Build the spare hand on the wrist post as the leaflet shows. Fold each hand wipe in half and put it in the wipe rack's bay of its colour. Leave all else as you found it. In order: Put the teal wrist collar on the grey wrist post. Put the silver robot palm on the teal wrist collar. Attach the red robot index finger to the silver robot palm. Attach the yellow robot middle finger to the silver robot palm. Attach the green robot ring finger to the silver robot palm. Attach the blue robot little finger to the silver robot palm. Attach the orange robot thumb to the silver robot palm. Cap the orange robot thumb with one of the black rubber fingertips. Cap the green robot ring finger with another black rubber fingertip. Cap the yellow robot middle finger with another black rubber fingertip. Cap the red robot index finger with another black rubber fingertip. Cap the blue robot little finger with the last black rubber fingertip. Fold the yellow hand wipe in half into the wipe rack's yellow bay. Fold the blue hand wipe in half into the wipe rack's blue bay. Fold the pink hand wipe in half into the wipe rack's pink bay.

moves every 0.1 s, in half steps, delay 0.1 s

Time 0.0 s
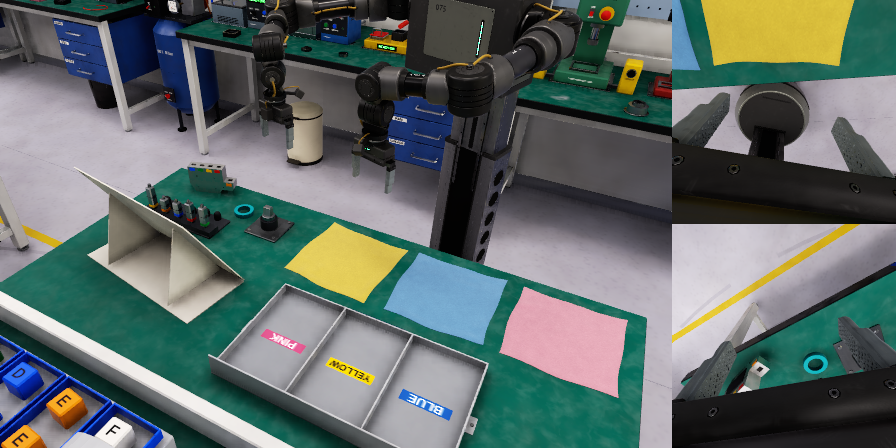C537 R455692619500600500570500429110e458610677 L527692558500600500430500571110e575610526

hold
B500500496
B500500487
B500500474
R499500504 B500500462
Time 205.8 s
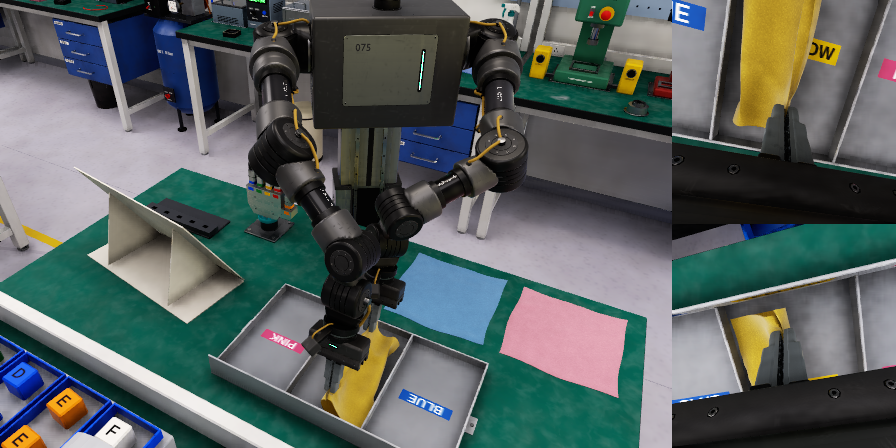C537 R499720409488597477411500546002e474618464 L520720448488597477411500546003e582629478

R482518511e477518502 L482518511
R482518511e475518502 L482516511
R480518511e477514502 L482518511
R482518509e482512501 L482518511
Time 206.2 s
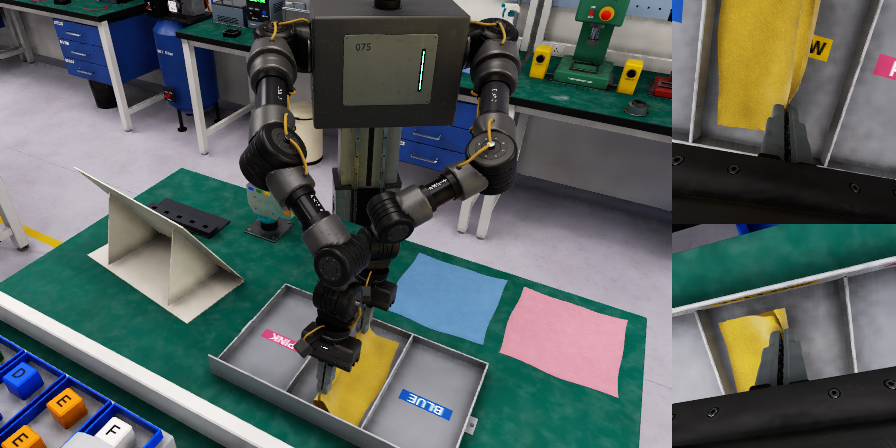C537 R495724411488597477411500546002e470621464 L516723450488597477411500546003e578632480

R484516509 L482518509
R484518509 L484520509
R486516508 L488518508
R488516508 L488516508
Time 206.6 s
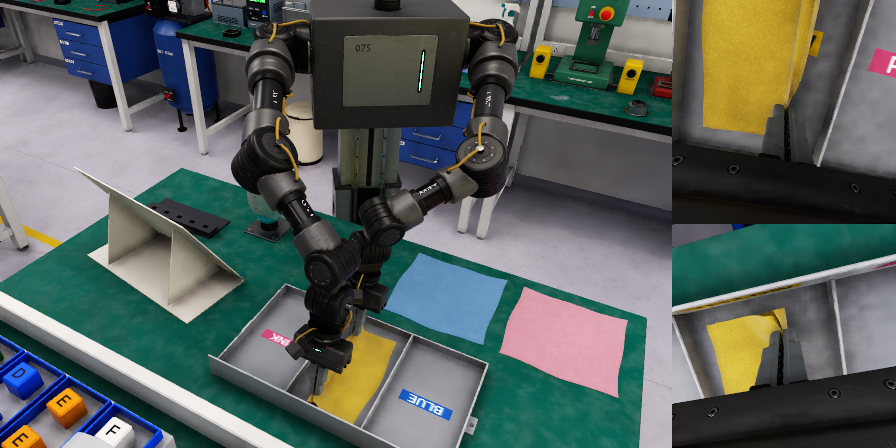C537 R491728413488597477411500546002e466623465 L512728452488597477411500546003e574635481

R491512504 L491512506
R493510503 L495508503
L500504502
hold
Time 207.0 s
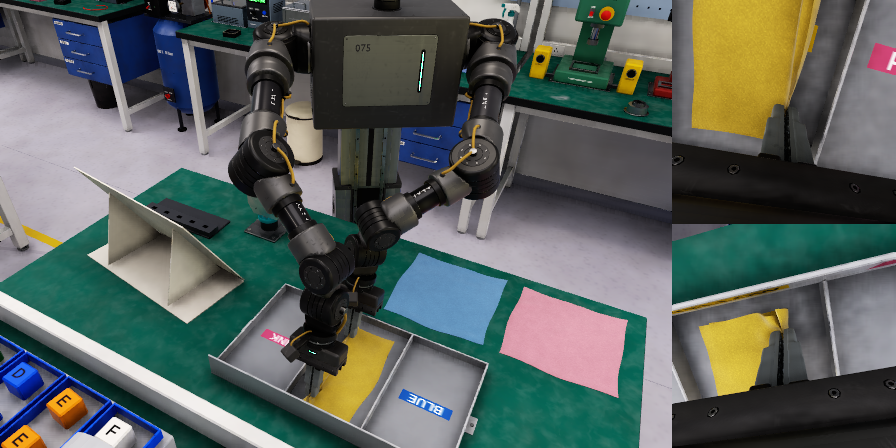C537 R490730414488597477411500546002e465625465 L511730453488597477411500546003e573636482

hold
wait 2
R500500500500500500515 L500500500500500500514
R500500500500500500514
hold
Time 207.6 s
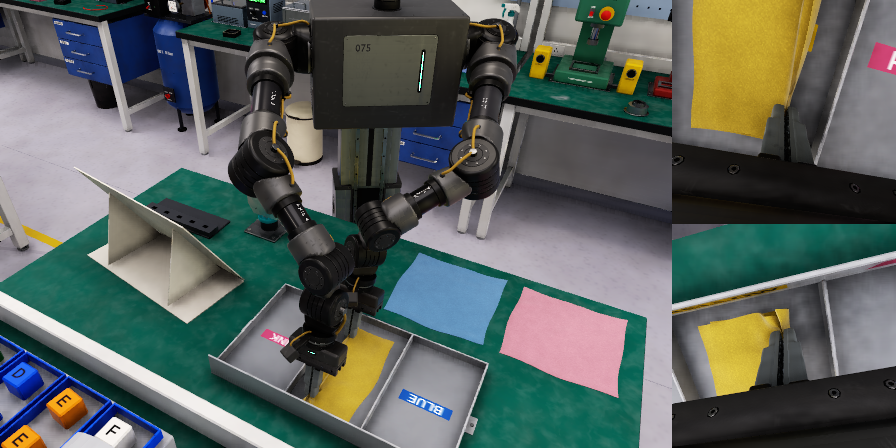C537 R489730414488597477411500547002e465625465 L511730453488597477411500546003e573636482

hold
R500500500500500500514 L500500500500500500513
hold
hold
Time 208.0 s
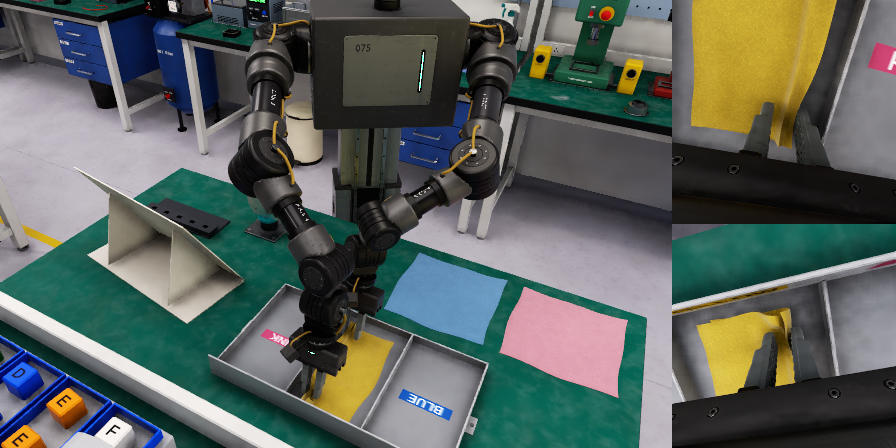C537 R489730413488597477411500546022e465625465 L511730453488597477411500546030e573636482

hold
R500498502
R500496502 L500498502
R500492502 L498494502
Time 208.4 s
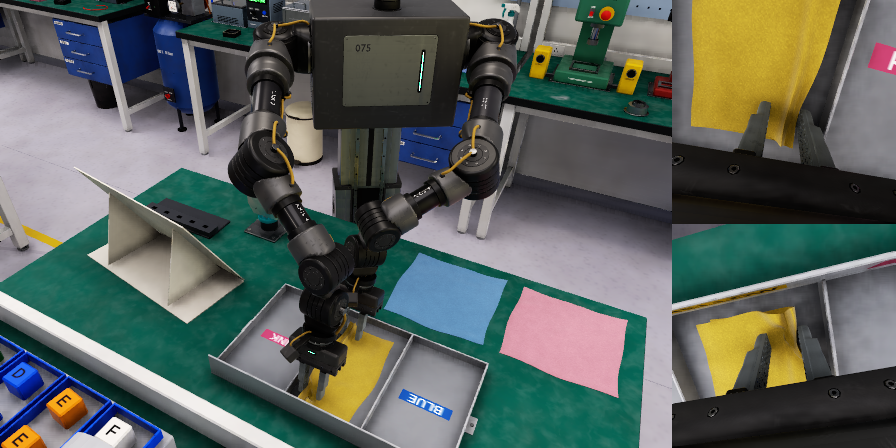C537 R489730414488597477411500547030e465625465 L511730453488597477411500546030e573636482

R498488502 L498488502
R498482502500500500505 L497480504500500500505
R498470502 L498468502
R500456502500500500515 L498456500500500500515
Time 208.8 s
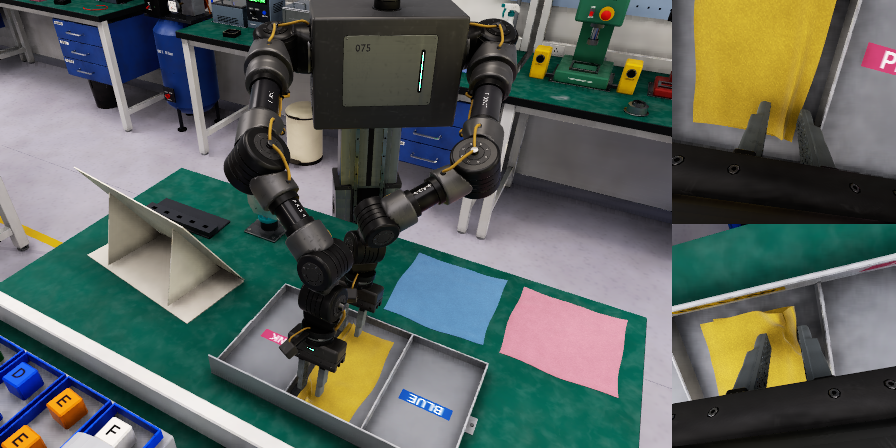C537 R489726414488597477411500546034e463621464 L510726453488597477411500546035e573634481

R500442500 L500444500e507462485
R502436500500500500510 L500436500500500500510e507456483
R500434500 L500434500
R500444502 L500444502
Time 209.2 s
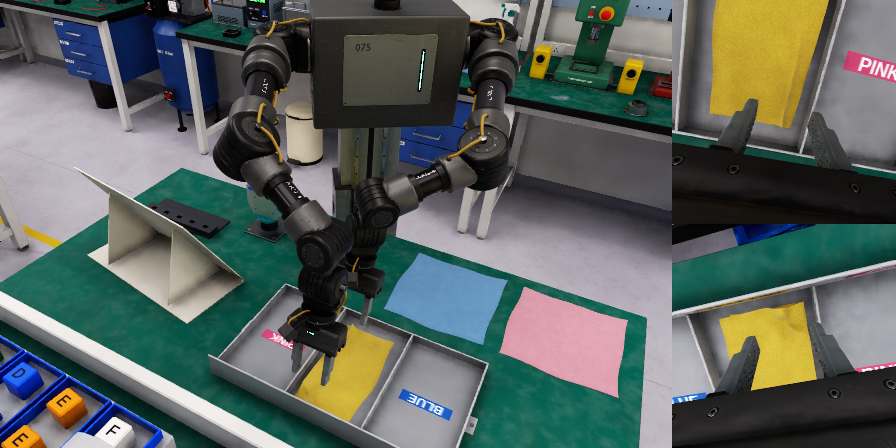C537 R489714414488596477411500547055e459612463 L510713453488597477411500546055e575626478

R500464500 L500466500
R500488500502500500500 L500488500
R500500500
hold
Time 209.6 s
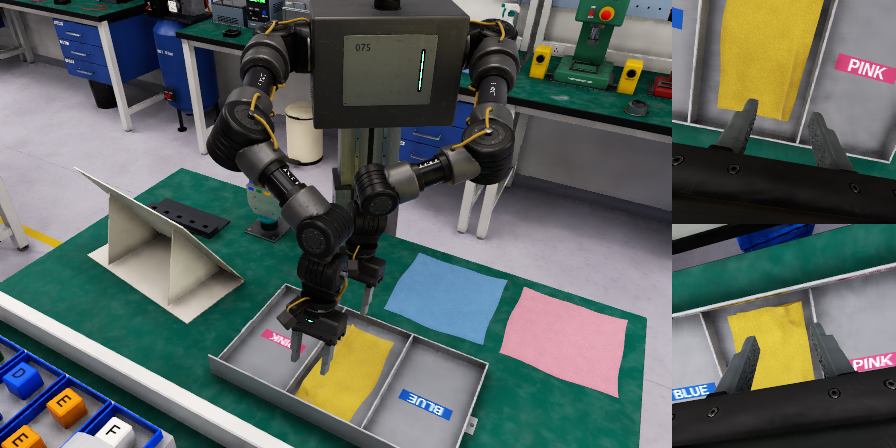C537 R489709414488597477411500546055e458609462 L510709453488597477411500546055e576624477

B499500500
B492500504
B478500511
B463499519
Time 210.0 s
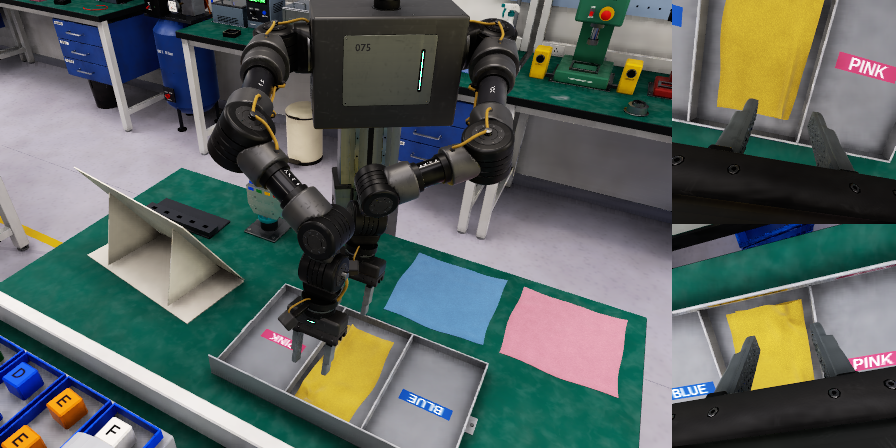C537 R491710416488597478411500545055e459609466 L511710456488597478411500545055e577624482

B452499525
R503488515 L503492515 B446499527
B443499528
B448499527
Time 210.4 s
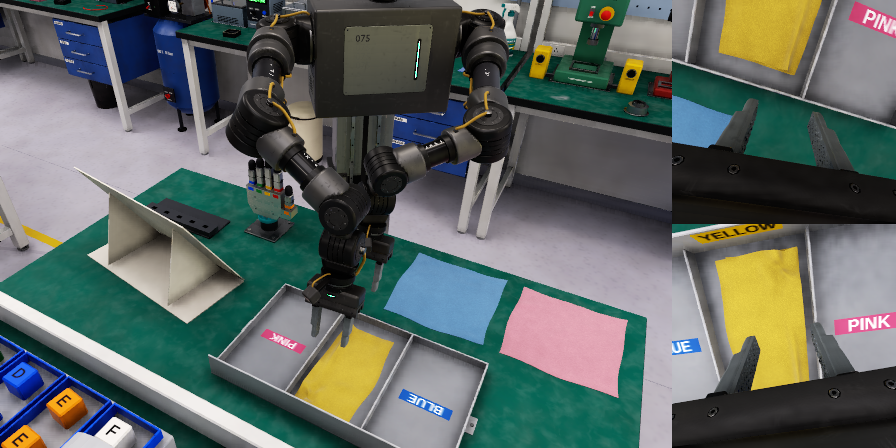C537 R501708438490597476408500538055e465609483 L518708479490596476408500538055e582623508

B457499522
B471499514
B485500507
R499504496 B496500507
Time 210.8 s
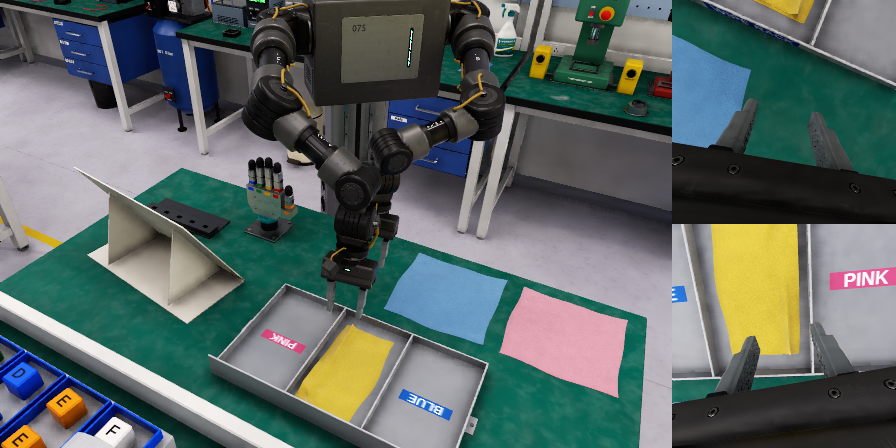C537 R507709450491597476406500533055e469609493 L522709492491596475406500533055e584624525

L498502498 B500500517
R502500498 B498500533
B497500548
R508496503 L507498505 B496500560
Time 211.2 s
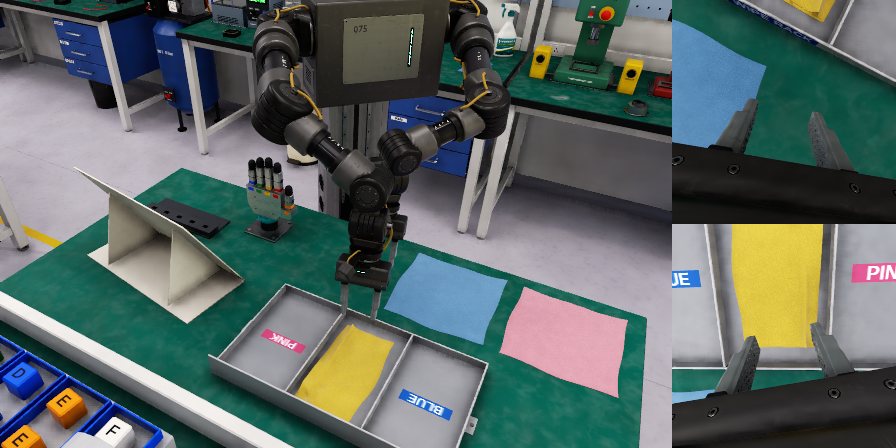C537 R521709449494597475403500525055e480609490 L533709492494597475403500525055e591624531

B495499568
R504500503 L504498501 B495499571
B495499571
B495499567
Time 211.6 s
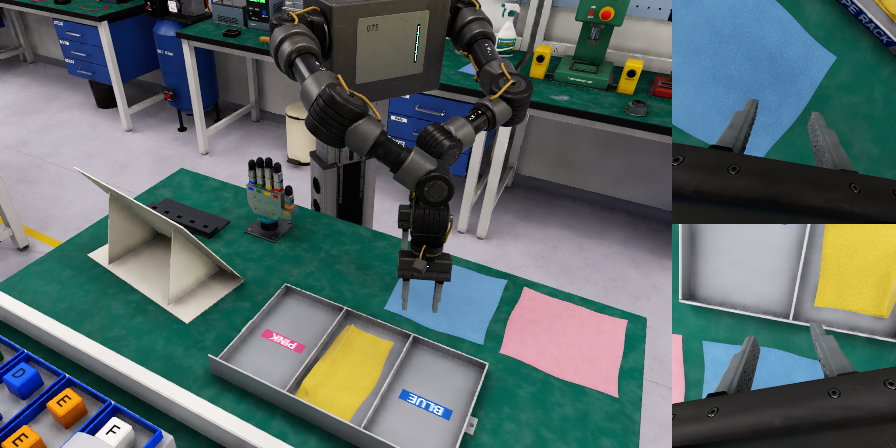C537 R557709455499597474400500504055e508609486 L559709500499597474400500504055e608624549

B495499561
B496500550
B497500537
R496500497 L496500499 B499500523
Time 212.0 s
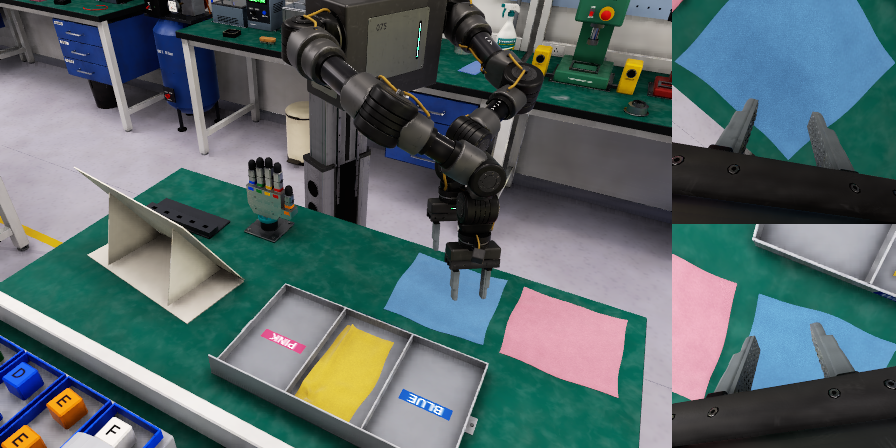C537 R581709465503597474401500489055e528609487 L577709509503597474401500489055e617624565

L494502497
R495502495
L496500497
hold
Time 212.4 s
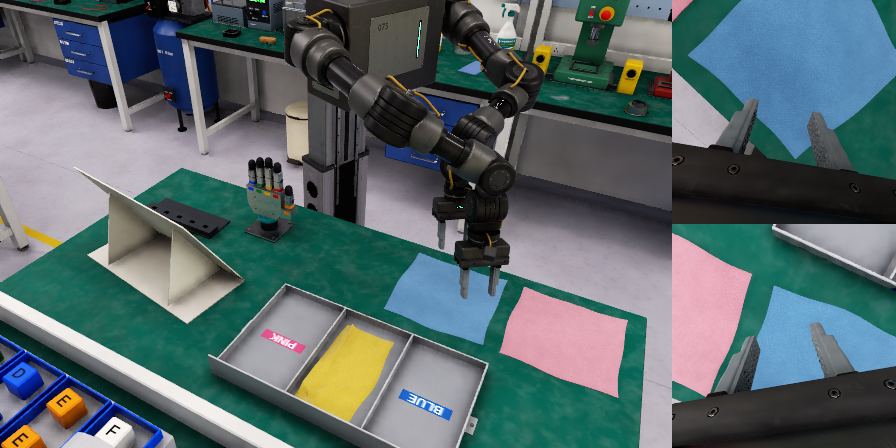C537 R583709465503597475401500487055e530609486 L578709509503597474401500487055e618624567

hold
hold
hold
hold
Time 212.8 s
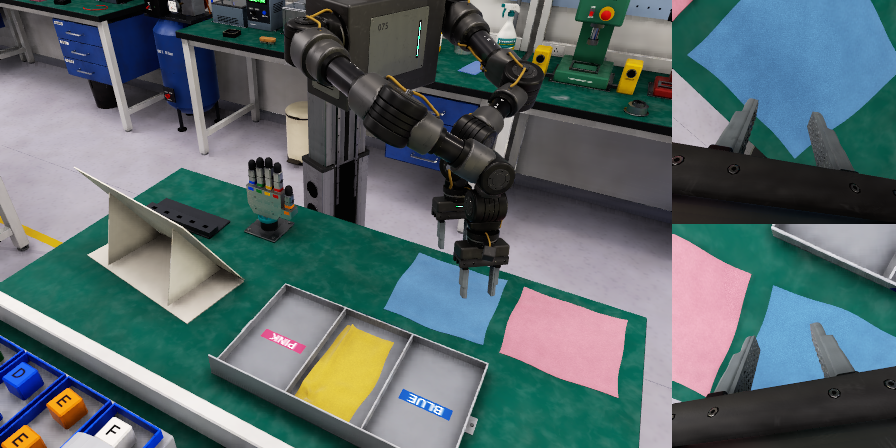C537 R583709465503597475401500487055e530609486 L578709509503597474401500487055e618624566

R494504501500504500500 L502504500500504500500
R489506504500510500500 L504508501500510500504
R482512507500514500500 L508512503500516500500
R478514508500520500505 L510516502500520500500
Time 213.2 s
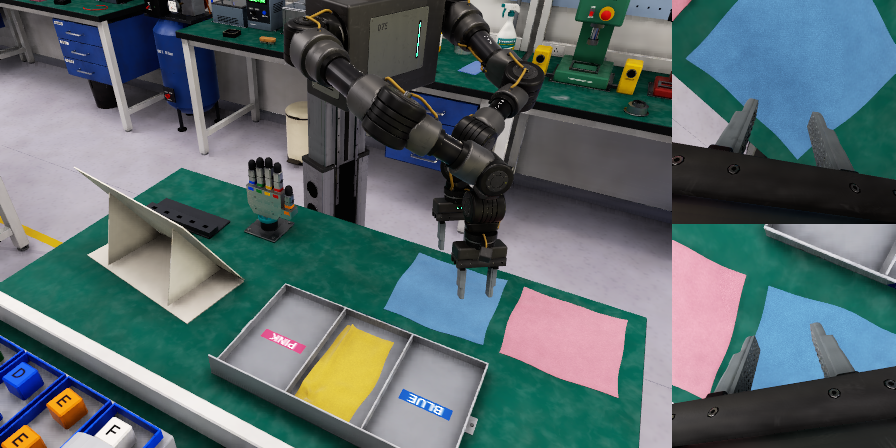C537 R581711465502597474400500493055e529610486 L578710509502597474400500494057e619624567

R470520509500524500500 L512522502500524500500
R468522510500528500500 L514526503500528500500
R466524510500530500500 L513528504500528500500
R465522512500530500500 L513528504500528500500
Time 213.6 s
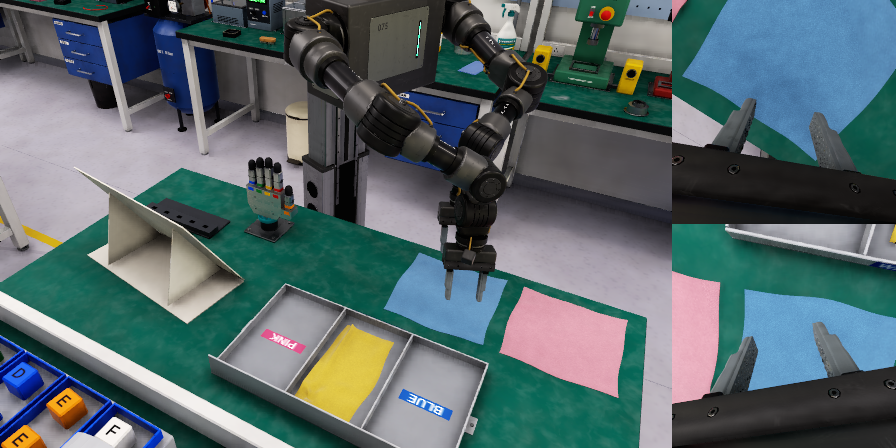C537 R575715467497597475401500513060e526614485 L581716510497597474401500513059e622626569

R465524512500528500500 L511528504500530500500
R468524510500528500500 L512528502500530500504
R468528510500530502500 L510530502500530500500
R470528509500530502500 L508530501500528500500
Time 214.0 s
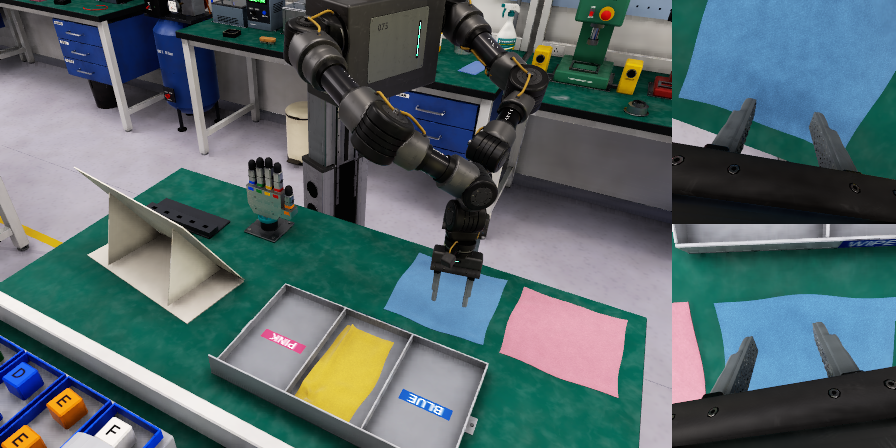C537 R567720469491597476406500534060e524619485 L583722510491597476406500534059e623628571

R478532508500526500500 L506530503500524500500
R482534507500520500500 L504530503500520500497e496508501
R489534506500510500500 L502526502500512500500e494508501
R493530503 L502522500e494510501
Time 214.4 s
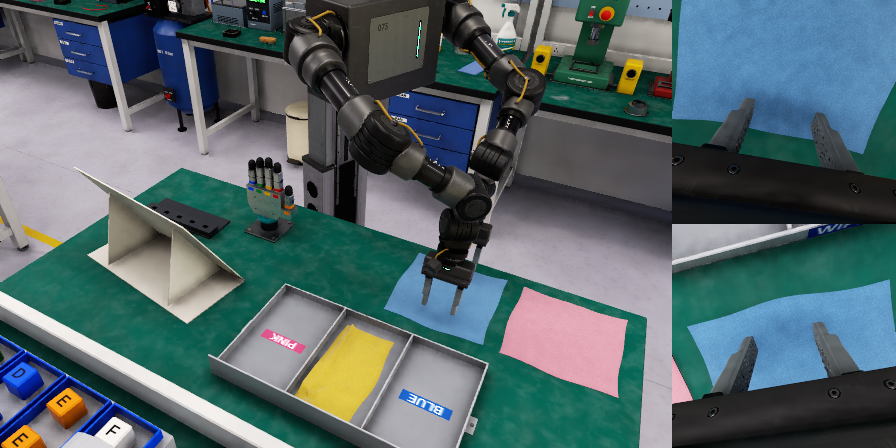C537 R563727471488597477412500547060e523625486 L584728510488597478412500547060e622630571

R498524502 L500518500e493510503
R500516500 L500514500e496508501
Le498502502
R500502500
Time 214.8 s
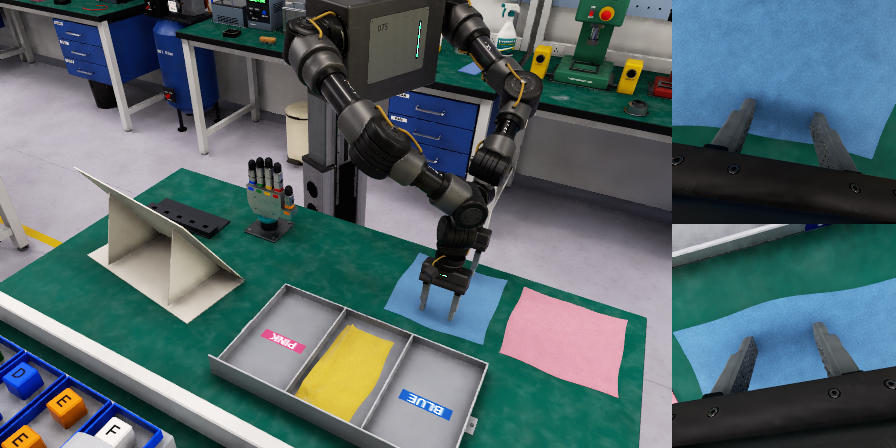C537 R563731471488597477412500547060e523627487 L584731511488597478412500547060e621632571

hold
hold
hold
R500502500 L500502500
R500504500 L500504500
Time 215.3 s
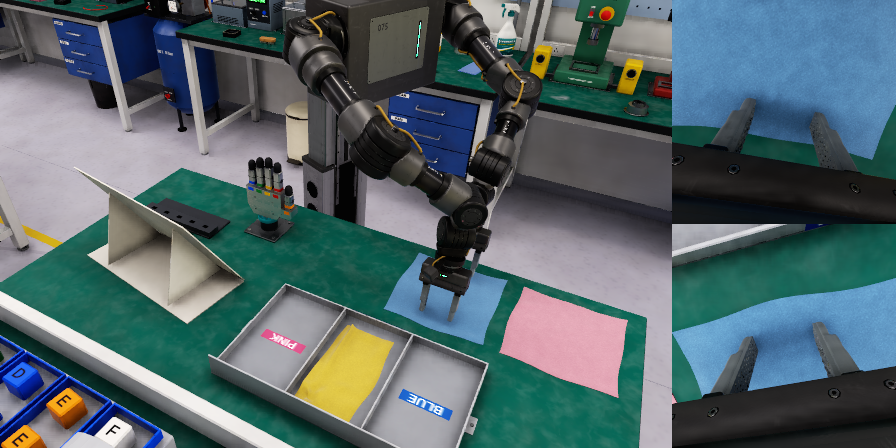C537 R563731471488597477412500547060e524627487 L584731510488597478412500547060e621632571

R500506502 L500506502
R500506502 L500506502
R500506500 L500506500
R500506500 L500506500
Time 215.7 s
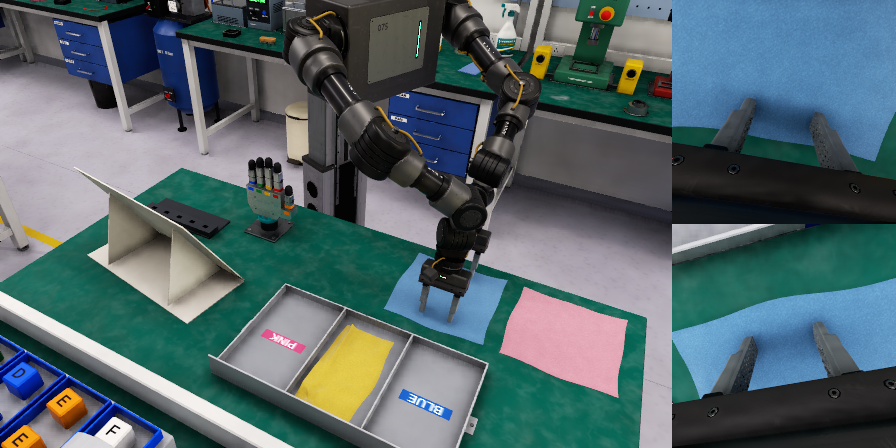C537 R563733471488597477412500547060e524628488 L584732511488597478412500547060e620633571

R500504500 L500506500
R500504500500502500492 L500504500498500500493
L500504500
R500504500500500500500
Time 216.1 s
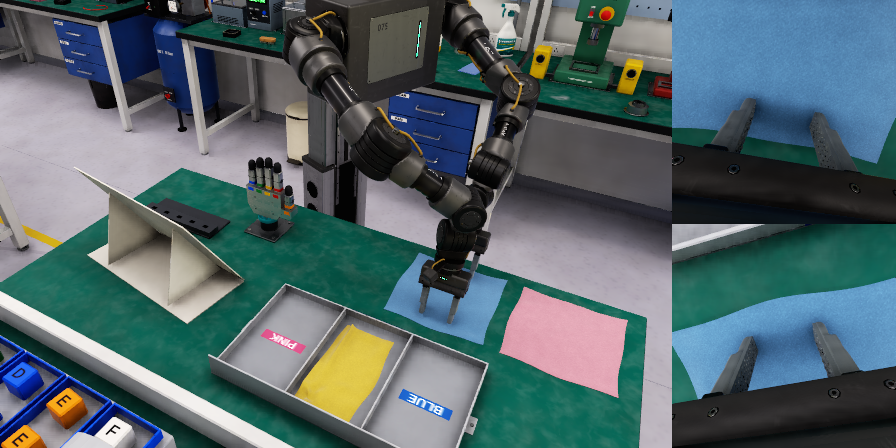C537 R563733471488597477412500548055e524629488 L584733511488597477412500547053e620634571

R500506500 L502504498500500500500
L502506498
L502506498500500500497
R500506498500500500490 L502506498500500500490
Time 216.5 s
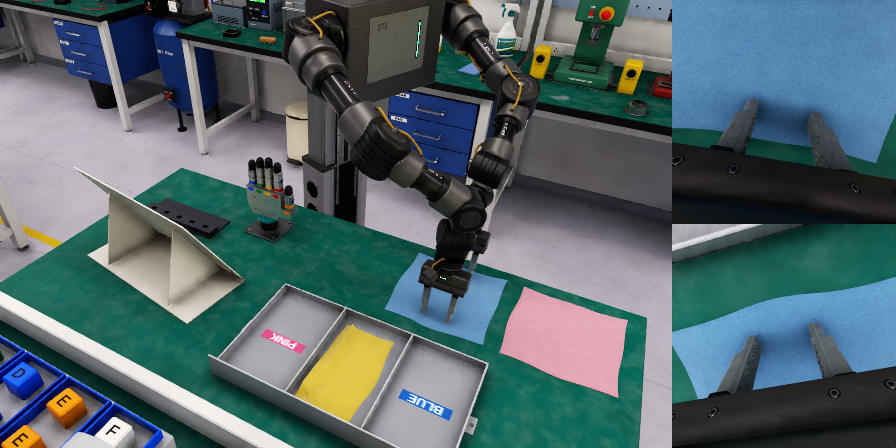C537 R563733471488597477412500547053e524629488 L584733511488597477412500547051e620634571

R500506498500500500490
R500506498500500500492 L502506498500500500492
hold
hold
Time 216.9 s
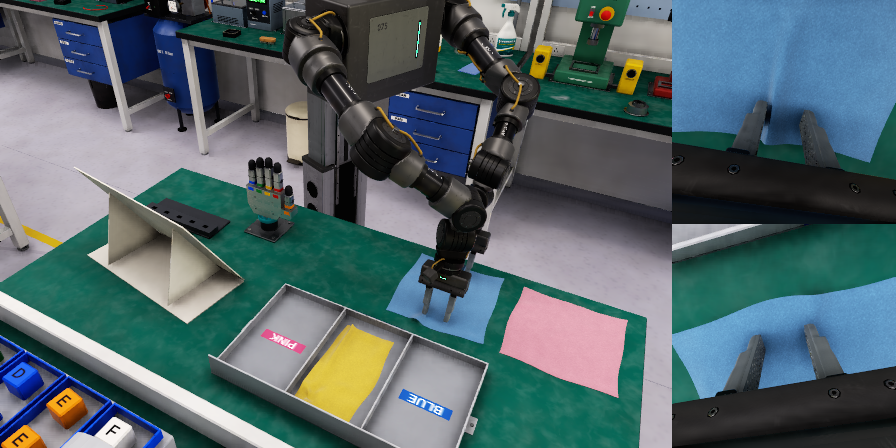C537 R563733471488597477412500547036e524629488 L584733511488596477412500547037e620634571

hold
R500506498500500500492 L502504500500500500491
hold
L502506498
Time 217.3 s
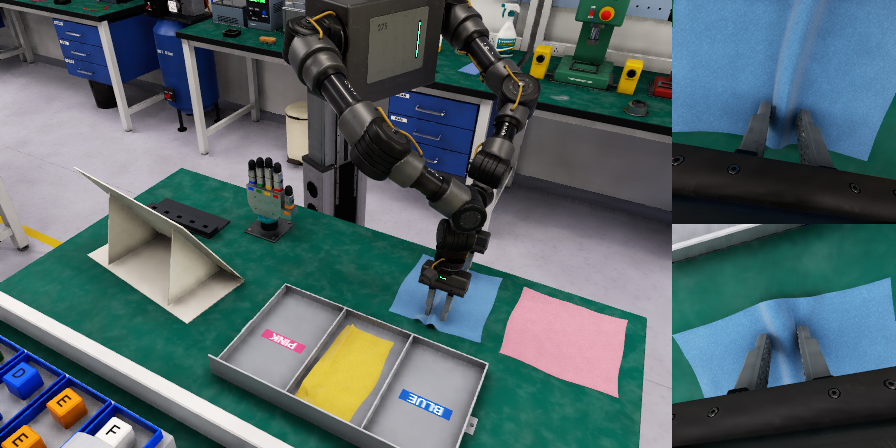C537 R563733471488597477412500547029e524629488 L584733511487596477412500547028e621634572

hold
R498504498500500500492 L502506498502500498493
hold
R500506498500500500492 L500506500500500500490
L500506500500500500490
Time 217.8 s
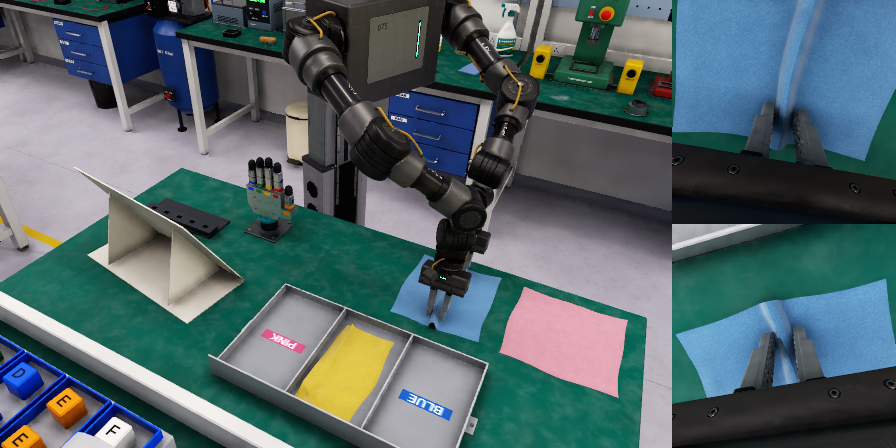C537 R563733471488597477412500547015e524629488 L584733511488597477412500547015e620634571

L502506500500500500500
hold
R500506498500500500494 L502506500500500500496
hold
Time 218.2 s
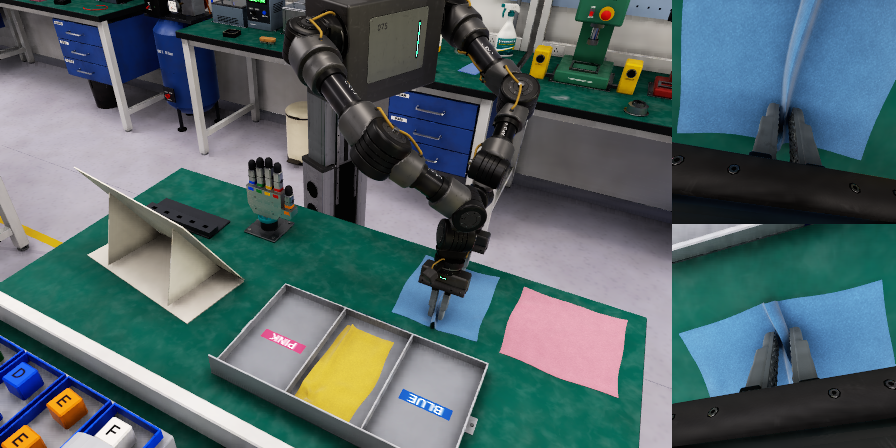C537 R563733471488597477412500547008e524629488 L584733511488597477412500547008e620634571

R498506498500500500495 L502506498500500500495
hold
hold
hold
hold
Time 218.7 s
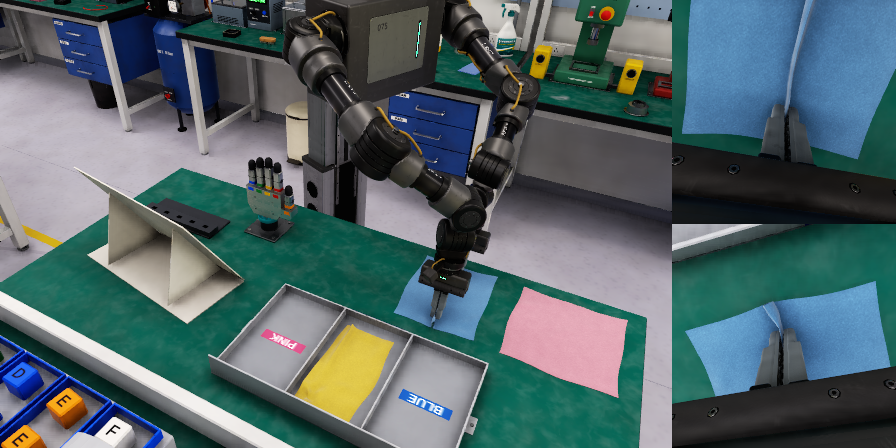C537 R563733471488597477412500547002e524629488 L584733511488596477412500547002e620634571

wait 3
R498500500 L500500500
R498494500 L500494500
R500484498 L502484500
R500474500 L502474500
R500466502 L502466502
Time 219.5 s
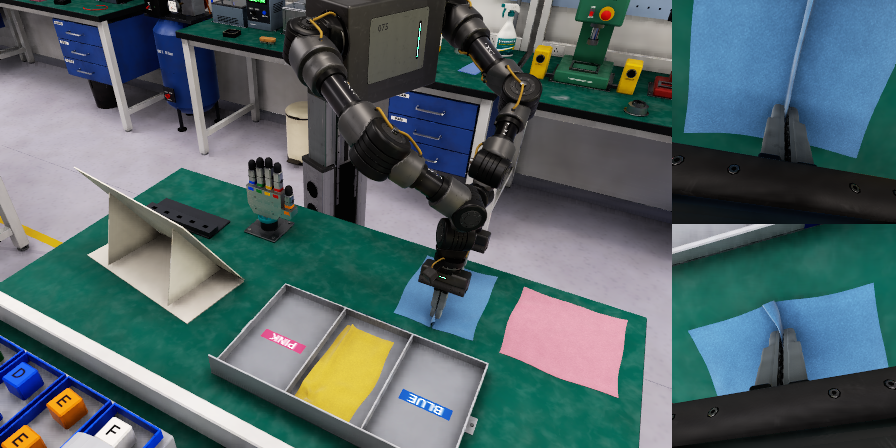C537 R563731471488597477412500547002e523627487 L584731510488597477412500547002e622632571

R500464502 L500464502
R500464498 L500462500
R498464500 L500464500
R500462500 L500464500
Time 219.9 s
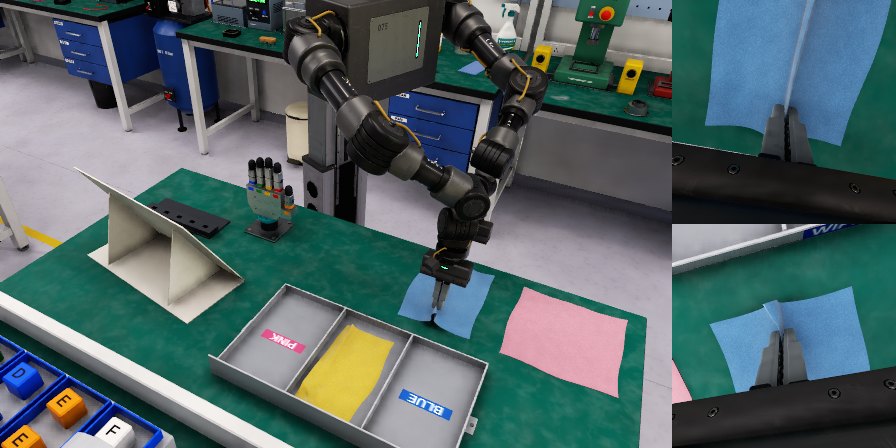C537 R563724471488597477412500547002e521622485 L584723511488596477412500547002e625627571

R500462500 L500464500
R500464500 L500462502
R500464500 L500462502e509468496
R500464500e501464494 L500462500502500500500
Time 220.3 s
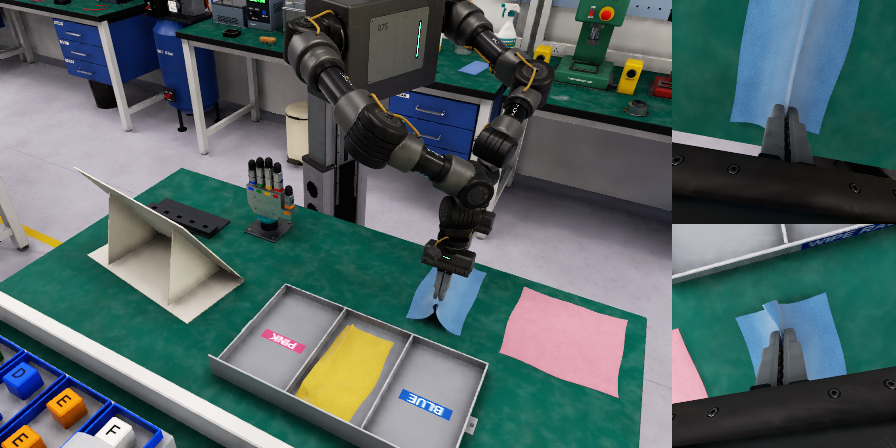C537 R563716471488597477412500547002e520617483 L584715511488596477412500547002e627622571

R500460500e505454495 L500460500
R502460500500498500500e503458494 L500462502
R502462500e503468496 L500464502500498500500
R504466501e503470496 L500468502
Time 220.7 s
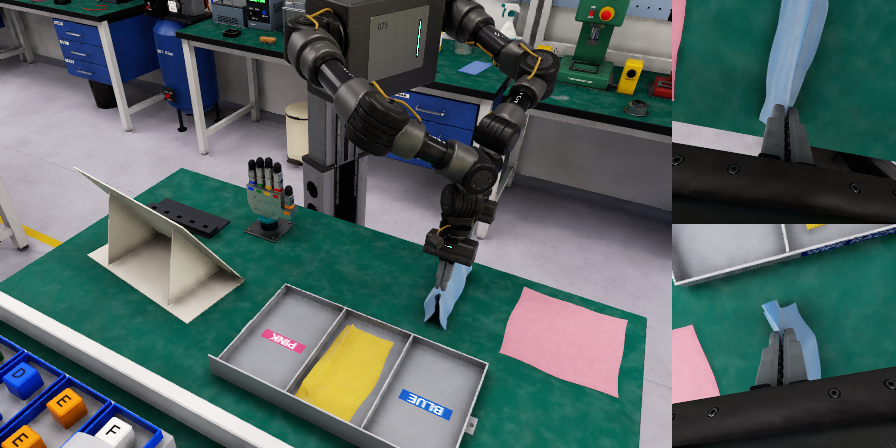C537 R563708471488597477411501547002e521609482 L584707511488597477412500547002e629616570

R507468497500498500500e508462499 L502468500500496500500
R510474500502494500500e512468502 L506472503500494500500
R521470498500490500500e513474504 L511470504500492500500
R531476499500488500500 L515476509500488500500
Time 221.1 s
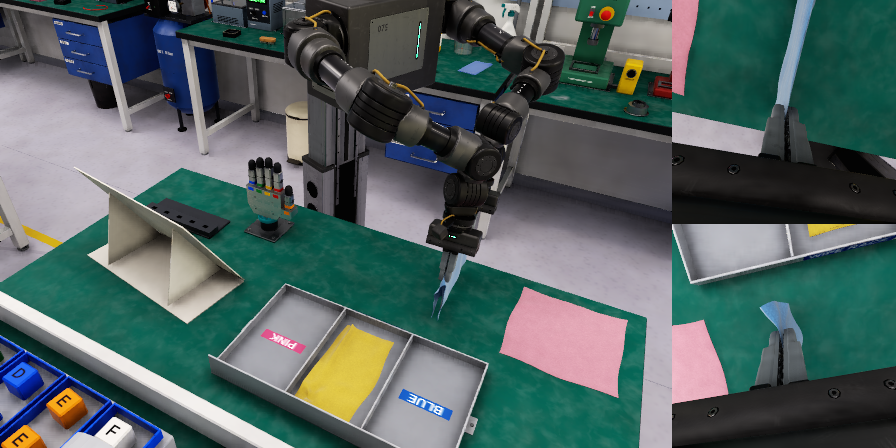C537 R565701471489597477410500544002e522602482 L585701511489597477410500544002e631612571

R539476499500486500500 L517476509500484500500
R547478498500482500500 L519478509500482500500
R551480499500480500500 L523480508500482500500
R551486501500480500500 L523484508500482500500
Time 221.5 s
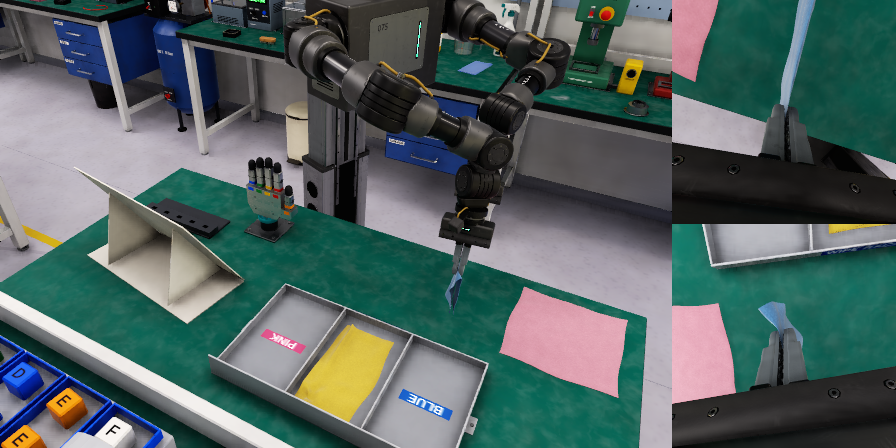C537 R574696470492597476406500533002e528599485 L589696513491597475406500533002e635610573

R547490500498482500500 L521490510500482500500
R544492502498482500500 L519494509500482500500
R544494502500482500500 L517496507500482500500
R545496500500482500500 L517496507502482500500
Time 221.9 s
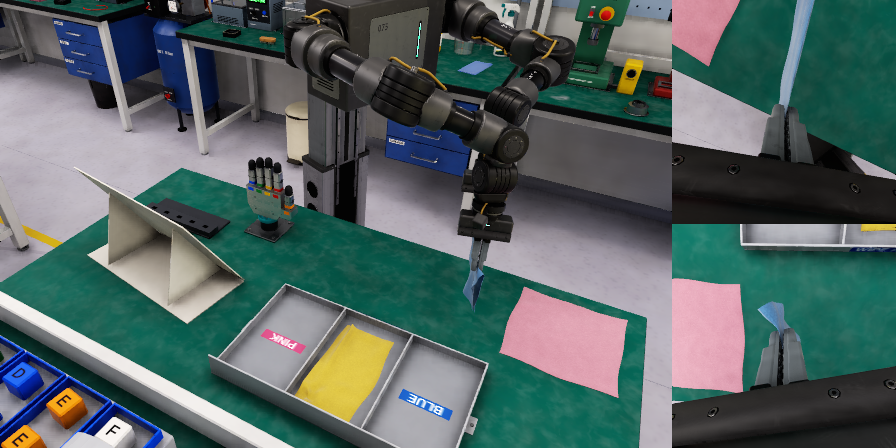C537 R584694471495597474402500520002e535599489 L593694515494596474402500521002e637610574

R547496500500482500500 L517498507502482498500
R546496502500482500500 L519498506500482498500
R546498504498482500500 L519498506500480500500
R548498505498480498500 L519498508500480500500
